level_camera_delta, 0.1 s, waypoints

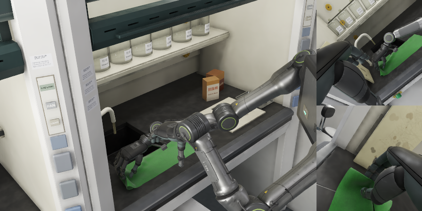R -195 1071 1332, -30 93 -20, -76 -36 -53, 25, tips 18 34 148, 25 77 149, 5 77 149, -15 78 145, -33 80 130. L 6 773 1093, -14 97 21, 50 25 -83, 114, tips 18 13 147, 25 -124 148, 5 -125 149, -15 -125 145, -33 -123 122. Camera 1117, -2 47 88, 100 5 0

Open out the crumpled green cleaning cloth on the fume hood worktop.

R500499500500499500506t500497499i500503500m500503500r500504500l500503500 L500500500500500500500i500500500
